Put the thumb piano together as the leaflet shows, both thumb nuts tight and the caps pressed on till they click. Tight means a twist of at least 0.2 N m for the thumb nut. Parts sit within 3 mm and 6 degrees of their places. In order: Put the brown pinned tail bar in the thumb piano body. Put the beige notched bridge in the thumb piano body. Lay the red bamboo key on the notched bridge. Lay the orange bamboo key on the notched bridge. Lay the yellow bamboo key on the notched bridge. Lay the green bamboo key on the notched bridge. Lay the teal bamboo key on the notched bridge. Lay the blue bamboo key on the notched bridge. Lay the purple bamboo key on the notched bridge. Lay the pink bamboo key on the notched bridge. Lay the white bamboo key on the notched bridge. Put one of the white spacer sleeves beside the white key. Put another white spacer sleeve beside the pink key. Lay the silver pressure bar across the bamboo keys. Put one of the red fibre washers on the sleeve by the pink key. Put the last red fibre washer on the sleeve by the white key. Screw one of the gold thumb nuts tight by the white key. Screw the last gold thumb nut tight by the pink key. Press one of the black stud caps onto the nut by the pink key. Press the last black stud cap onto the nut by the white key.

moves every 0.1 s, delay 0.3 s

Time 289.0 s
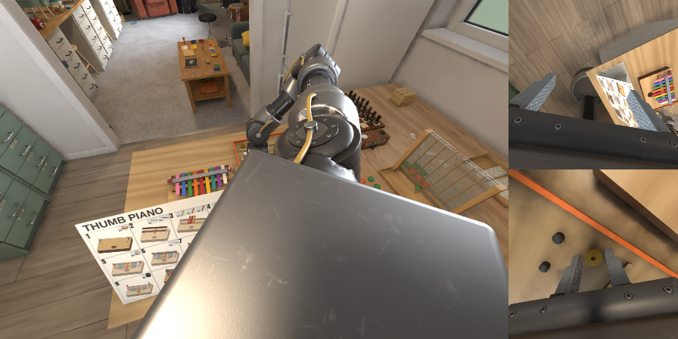C551 R503674365500600500413500549035e541560386 L358554266500600500541500591110e408497227 E434552

hold
hold
R499500500500500500504
hold
hold
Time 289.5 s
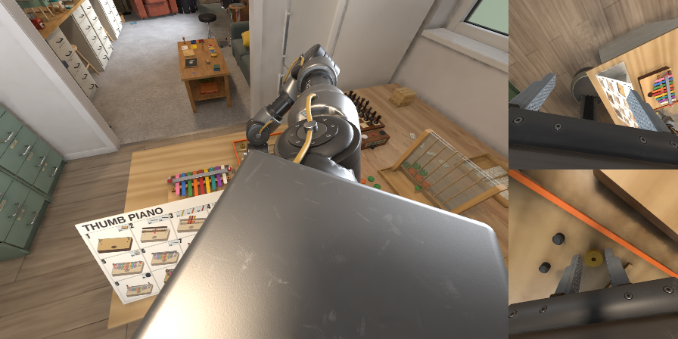C551 R502674365500600500413500549035e541560386 L358554266500600500541500591110e408497227 E434552

hold
hold
hold
R500500499500500500470
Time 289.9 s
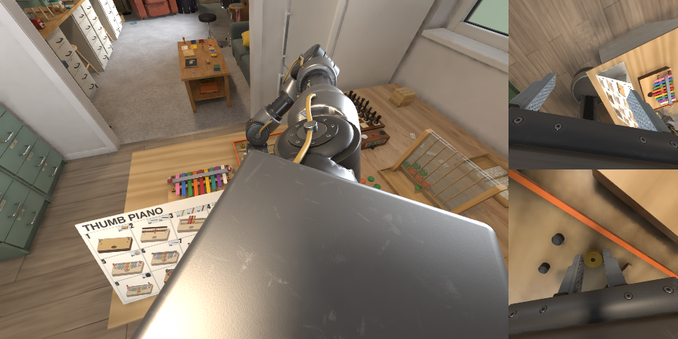C551 R502674365500600500413500549029e541560386 L358554266500600500541500591110e408497227 E434552

hold
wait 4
R500490500
R500479500
R499468501500499500500
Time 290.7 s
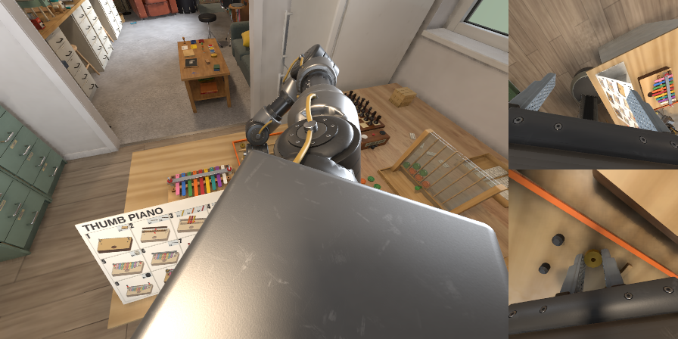C551 R502674365500600500413500549026e541560386 L358554266500600500541500591110e408497227 E434552

R495462501500498500500
R488461504500494500500
R480463509500491499500
R474468512500488499500
